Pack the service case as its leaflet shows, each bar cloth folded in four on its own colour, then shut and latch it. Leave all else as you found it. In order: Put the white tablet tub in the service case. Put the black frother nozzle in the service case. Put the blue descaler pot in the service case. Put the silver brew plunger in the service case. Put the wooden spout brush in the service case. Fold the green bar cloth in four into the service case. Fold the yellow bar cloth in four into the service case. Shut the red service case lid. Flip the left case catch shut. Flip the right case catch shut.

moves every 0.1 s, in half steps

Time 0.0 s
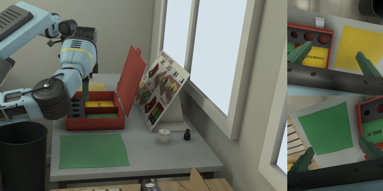C521 R456623560500600500485500599110e442601492 L419636667500600500485500599110e345587687

hold
B501501500
B504505501
B507511502
B511516502
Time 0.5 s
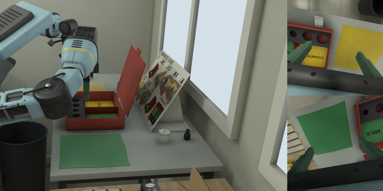C521 R457623562500600500485500599110e443601494 L419635669501600501484500599110e346587690

B514521502
B517525503
B519529504
B521532505
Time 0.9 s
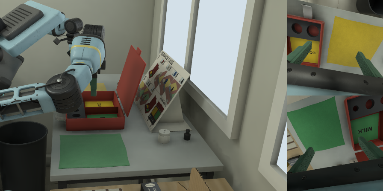C521 R461623573500600500484500599110e449601507 L423636680501600500484500599110e350587701

B522534505
B524536505
B524537505
B524536505
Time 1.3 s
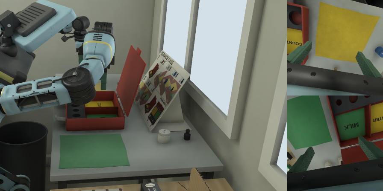C521 R469623594500600500483500598110e457601526 L429636700501600500482500598110e355587719

B524535504
B523534504
B521531504
B518528504
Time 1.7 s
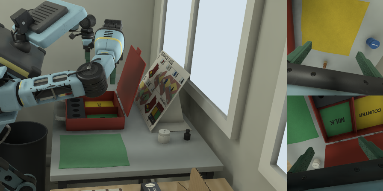C521 R476623612500600500481500598110e465601543 L435636718500600500481500598110e360587735

B516525504
B513520503
B510515502
B507510501
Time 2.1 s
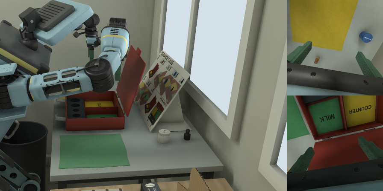C521 R480623624500600500481500598110e469601555 L438636729500600500480500598110e363587745

B504505501
hold
hold
hold
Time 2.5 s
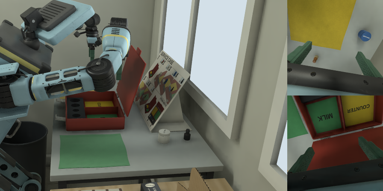C521 R481623625500600500480500598110e470601556 L438636730500600500480500598110e364587747

hold
hold
R500500490500506500500
R499498479500512500500e500490474
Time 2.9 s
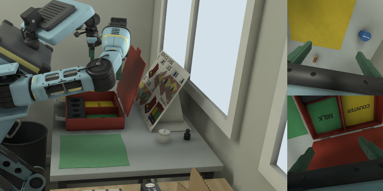C521 R481623624500600500482500598110e470601555 L438636730500600500480500598110e363587747

R499500466500520500500e498478458
R495500458500524500497e497476449
R496502451500530500500e495476442
R498504448500532500500e492476440
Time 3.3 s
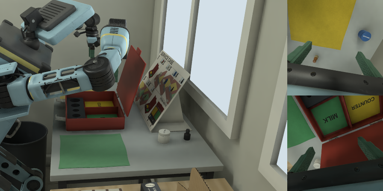C521 R480623616501600500500500600107e470596545 L438636730501600500480500598110e363587747

R500504446500534500500e489478437
R500504449502534501500e485472442
R500504452500532503500e482474442
R501506450499532502496e481478447
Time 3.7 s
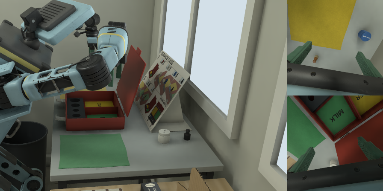C521 R480624604500600500525500597107e466591532 L438636730501600500480500598110e363587747

R503508451500534500500e485490452
R503508454500534500495e488500454
R506506457500534500500
R508506458500534500500
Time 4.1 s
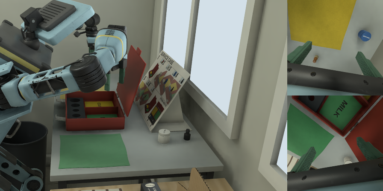C521 R481626594500600500549500587102e463590521 L438636730501600500480500598110e363587747

R508508458499532502500
R507508459499532502500
R506508461500534500500
R506508464500534500495
